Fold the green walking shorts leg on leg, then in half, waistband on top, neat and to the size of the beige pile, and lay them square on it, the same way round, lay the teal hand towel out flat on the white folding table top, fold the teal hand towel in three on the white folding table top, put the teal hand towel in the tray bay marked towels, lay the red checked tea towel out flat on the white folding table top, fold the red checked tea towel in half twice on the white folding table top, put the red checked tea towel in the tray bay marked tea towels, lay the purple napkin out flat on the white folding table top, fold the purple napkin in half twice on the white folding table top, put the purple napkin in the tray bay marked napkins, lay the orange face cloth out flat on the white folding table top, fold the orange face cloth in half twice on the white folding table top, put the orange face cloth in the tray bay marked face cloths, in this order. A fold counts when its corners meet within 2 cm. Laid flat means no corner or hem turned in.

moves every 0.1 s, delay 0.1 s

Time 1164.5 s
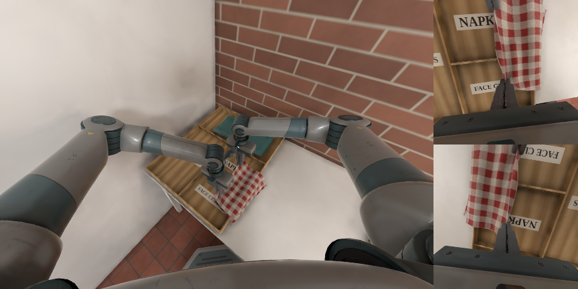C551 R529680360508600494420510559002e599590331 L502680322509599494580489441004e415586326 E493551

R526499489500506500500 L518499495500506500500 B502497522
R526499489500506500500 L517499494500506500500 B501497522
R525499488500506500500 L517499494500506500500 B501497522
R525499487500506500500 L517499494500506500500 B501497522
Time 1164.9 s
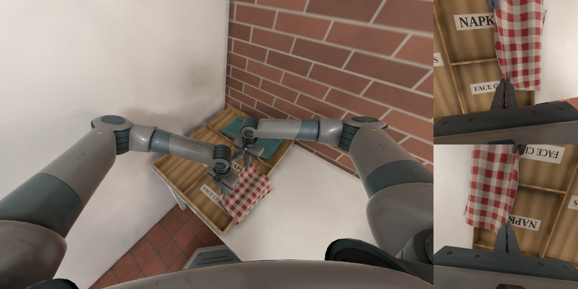C551 R539680357507600494424510564002e608588327 L508680321508599493576489436004e422587327 E493551

R524499488500506500500 L516499494500506500500 B502497521
R522499489500506500500 L515499494500506500500 B502498520
R521499489499505500500 L515499494501505500500 B502498519
R520498488500505499500 L514499494500505500500 B501497519
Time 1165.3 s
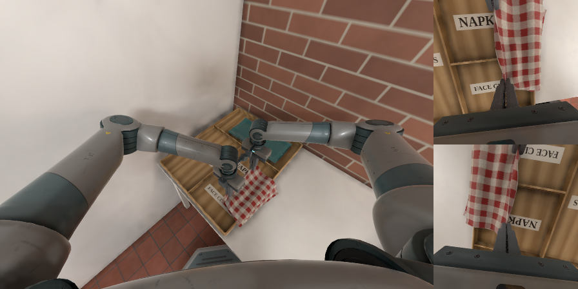C551 R545681354507600493428509569002e614588323 L513680319508599492572489431004e426587328 E493551

R520498488500505499500 L514499494500505500500 B501497519
R520499488500505500500 L513499494500505500500 B501498518
R519499488500504500500 L513499493500505500500 B501498517
R517499489500504500500 L512499494500504500500 B501498516
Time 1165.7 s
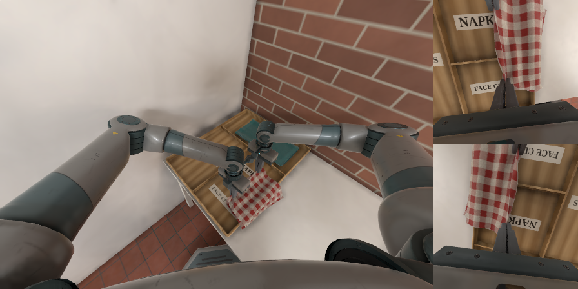C551 R552680350507600493432510572002e619587319 L517680318507599492568489428004e431588328 E493551

R516499489500504500500 L511500494500504500500 B501498515
R516499490500504500500 L511499494500504500500 B501498515
R515499490500504500500 L510499494501504500500 B501498514
R514498490500504499500 L509499494501504500500 B501498513
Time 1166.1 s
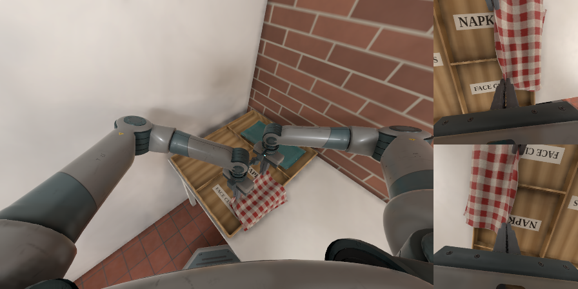C551 R557680347506600493435510575002e624586315 L521680316507599492565489425004e435588328 E493551

R513498490500504499500 L509499494 B501498512
R512499490 L508499494500503500500e511498501 B501498512
R511499491500503500500 L507499495500503500500 B501499511
R510499492 L506499496500503500500 B501499510
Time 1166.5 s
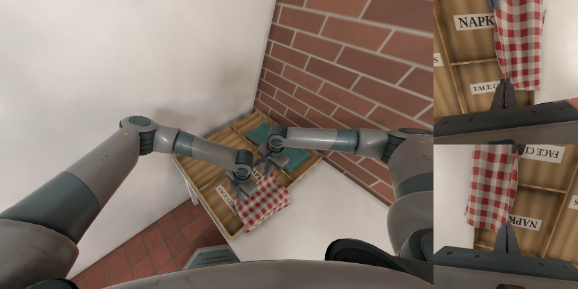C551 R561680344506599492438510578002e628585312 L524680315507599492562490422004e439588328 E493551

R509499493500503500500 L506499495500503500500 B501499509
R508499493 L505499496 B500499508
R507499493500502500500 L505499496500502500500 B500499507
R506498494 L504499496500502500500 B500499506
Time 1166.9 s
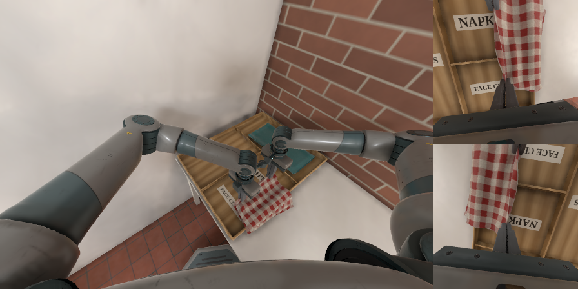C551 R564680342506599492440510580002e631585310 L526680314506599492560489421004e441587328 E493551

R505498495500501500500 L503499496 B501499506
R504499496500501500500 L503499497 B501499505
R503499497 L502499498500501500500 B500499504
R503499497500501499500
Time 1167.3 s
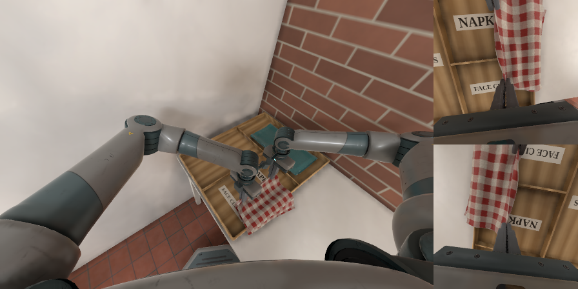C551 R566680341506599492441510580002e632584309 L528680313506599492559489420004e442588328 E493551

L501499497 B500500501
hold
hold
hold
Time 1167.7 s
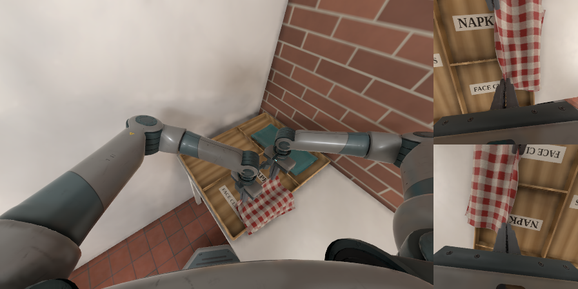C551 R566680341506599491442510581002e633584309 L528680313506599491558489419004e443588328 E493551

R495499505501500500500 L494498506501500501500
R491499512502500501500 L489498513502500501500
R484498522503501502500 L482498522503501502500
R479498530504501502500 L478499529503501502500
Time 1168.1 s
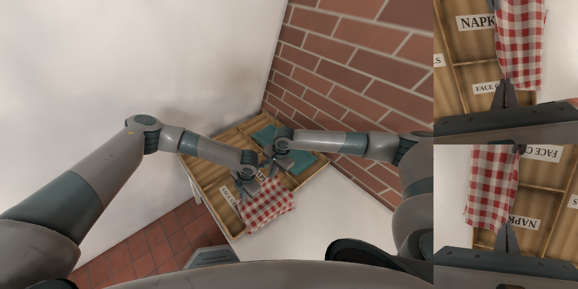C551 R564680344505600493442509581002e631585310 L526680316505600493558491419004e441587328 E493551

R476497534504501502500 L474499534504501503500
R474497535505501502500 L472499537504501503500
R473497535504500502500 L471499536504501503500
R472497534504500502500 L470499535504501503500e482489503
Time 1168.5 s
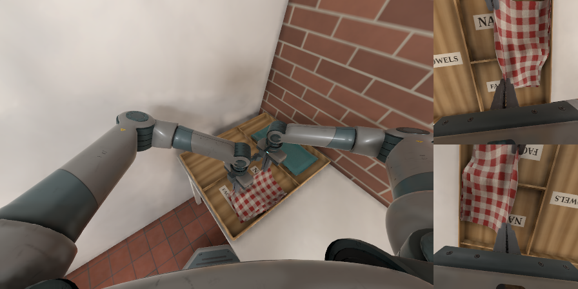C551 R558680353503600496443505582002e626586314 L519680326503600496557495418004e438585329 E493551

R472497533504500502500 L470499534503500503500e483489503
R473498533504500502500 L470499536503500502500e484490502
R473498535504500502500 L471500536503500502500e484492501
R472499536503500502500 L471501536503500502500e485494500
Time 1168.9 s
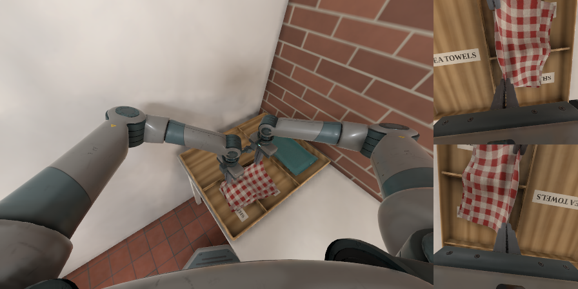C551 R549679365500600500443501582002e617588321 L509680339500600500557500418004e430581330 E493551

R471499537503500502500 L470501536503500502500e485495500
R471499538504500502500 L470500535503500502500e485495500
R471500537 L470499535503500502500e486495500
R471500536504500501500 L470498536503500502500e488495500
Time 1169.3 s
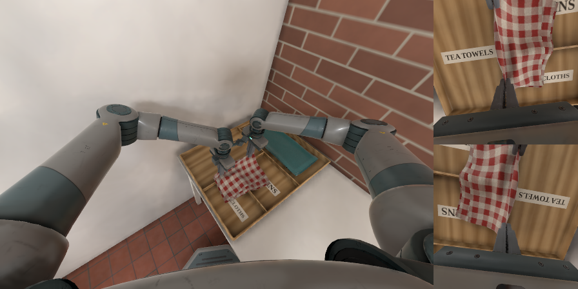C551 R541680376498600502443497582002e610589326 L502680349499600502557502418004e427579330 E493551

R472499535504500501500 L471498536503500502500
R472498535504500502500 L471499536503500502500
R472499535 L472500536503500502500
R471500534503500502500 L472501537503500502500
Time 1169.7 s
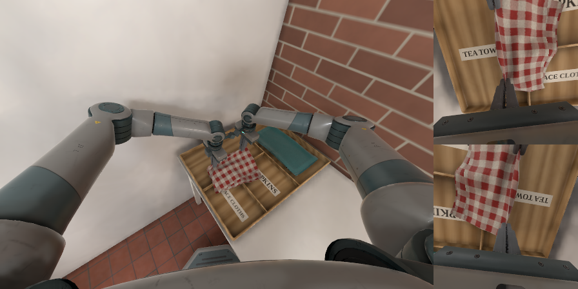C551 R532680387497600505443494582002e600590331 L493680360497600505557506418004e423578329 E493551

R472502534503500501500 L472502536503500502500
R473504534503500501500 L472504535503499502500
R475506533503500501500 L473507534e500504499
R478508532 L475510532502500501500
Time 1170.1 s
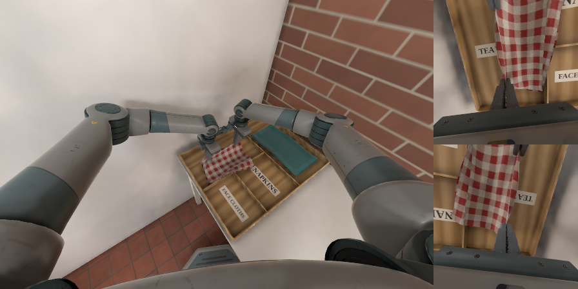C551 R524681398495600507443492582002e588591335 L485681372495600507557509418004e421578329 E493551

R481510527 L479512527
R485511522 L484511521
R490508514 L490508513
hold
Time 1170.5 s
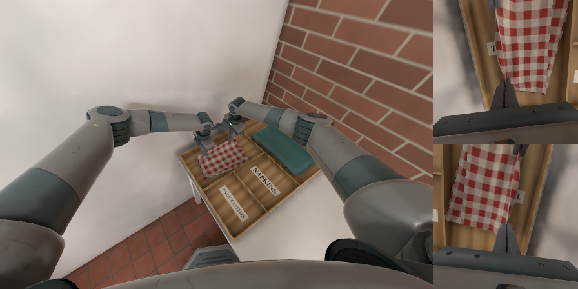C551 R518685406494600508443491582002e575593337 L479685380494600508557510418004e421580328 E493551

hold
hold
hold
hold
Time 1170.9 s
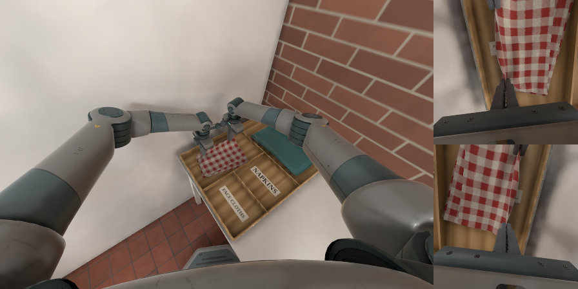C551 R517685408494599508443490582002e572593338 L478686382494599508557510418004e421581328 E493551

R498500502 L499500500500499500500
R496502506499499499500 L498501502499499499500
R494504509 L497503504498499499500
R492505511498498498500 L496505505497499498500
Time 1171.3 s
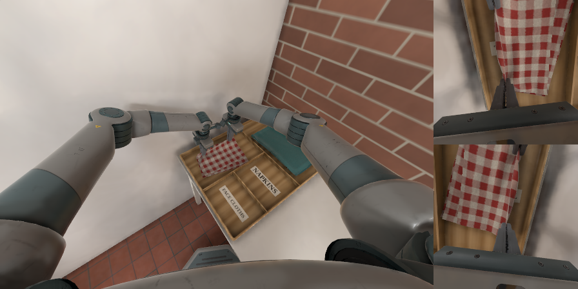C551 R516686409495600508443491582002e570594338 L478686382495600508557509419004e421581328 E493551

R492506512498499497500 L495507506497499498500
R492506511497499497500 L495507506497499498500
R493505509 L495506505498499498500
R495503507499500498500 L496504503
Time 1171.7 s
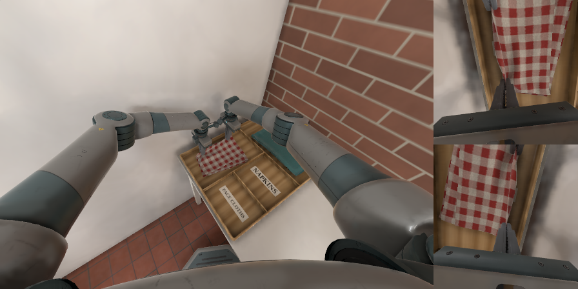C551 R514688413497600504442495581002e558594339 L476689384497600504558505419004e423584328 E493551

R497501504 L497503501499500499500
R499500501
R500499499500500499500
hold
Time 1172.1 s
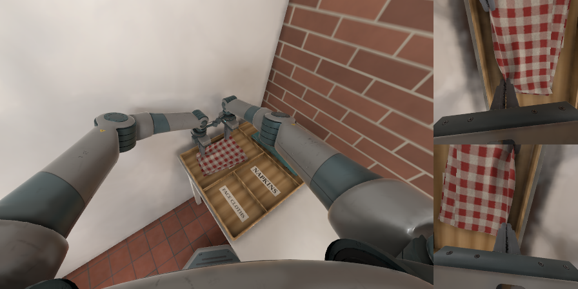C551 R513690415498600503442496581002e546593339 L476689385499600503559503419004e424585327 E493551

hold
R501498497
hold
R501498497501500501515 L499500499500500501515
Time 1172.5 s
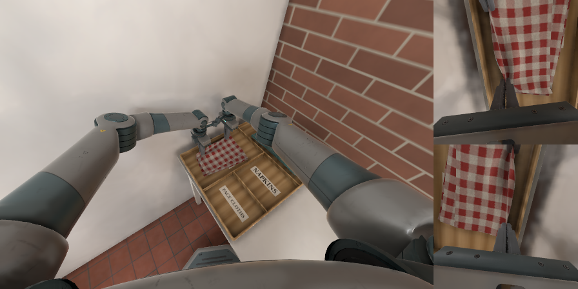C551 R513690415498600503442497581002e545593339 L476689385499600503558503419004e424585327 E493551

R500498500503500502512 L497500502501500501512
R498497502506500504507 L496499505502500502519
R497492501507500505500 L497492504504500502500
R498486498507500505500e540498502 L498485501504500502500
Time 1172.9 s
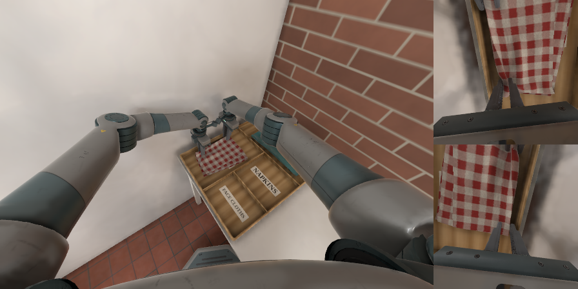C551 R513689416496600506442493581023e549593338 L475690386497600503559504419016e424585327 E493551

R502479492503500503500 L500479495
R507474486500500501500 L503475489501500501500
R514474475497500499500 L507475481499500500500e491483503
R520477467495500497505 L510477474e491483503
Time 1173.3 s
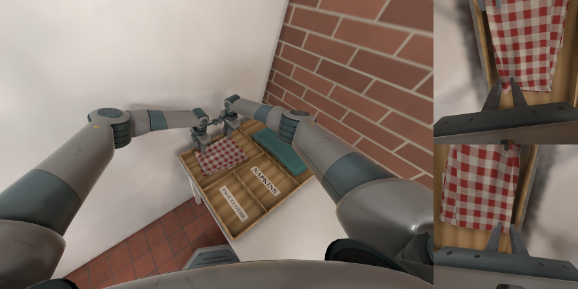C551 R514683413494599510442488581023e566591340 L476683384496600506558507419026e420580328 E493551

R522482463495500497500 L511482470498500499500
R520486466495500497497 L511486471498500499500
R514491475 L506492479
L503495488
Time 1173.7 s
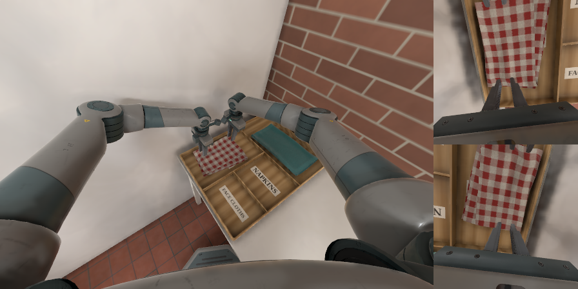C551 R519678404496600506442493581026e576589339 L479678377497600505558506419026e417576329 E493551

hold
hold
hold
hold
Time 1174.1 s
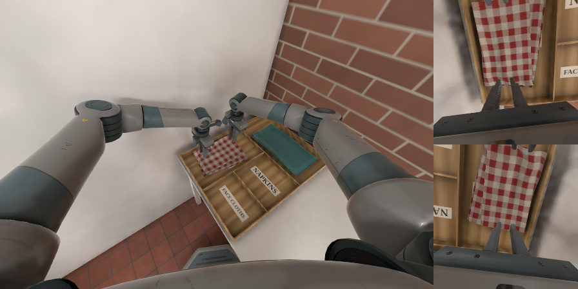C551 R521678402497600504442495581026e579588338 L479678375497600504558505419026e416575329 E493551

R500498498
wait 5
R499498499 L499499498
L498499498
hold
R499499498
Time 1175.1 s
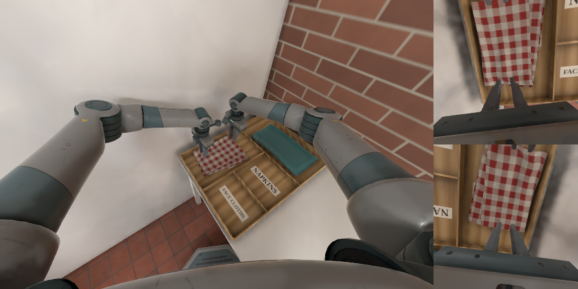C551 R521677402497600504442495581026e579588338 L479678375497600504558505419026e416575329 E493551

hold
L500499499
hold
R501499498500500500504 L500499498500500500497
R506499492 L501499491
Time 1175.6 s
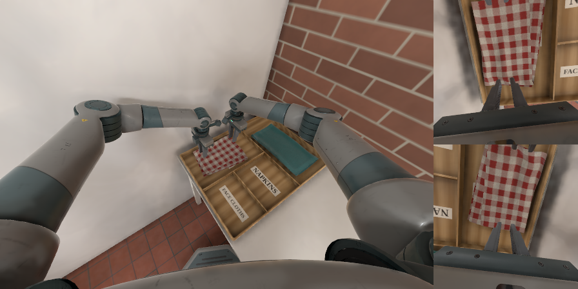C551 R521677402497600504442495581026e579588338 L479678375497600504558505419024e416575329 E493551

R512499485499500500500 L502500482499501499494
R519501477499501499500 L505501473
R523504471498501499500e527501492 L507503468499501499494
R524508470498502498500 L508506467498501499500
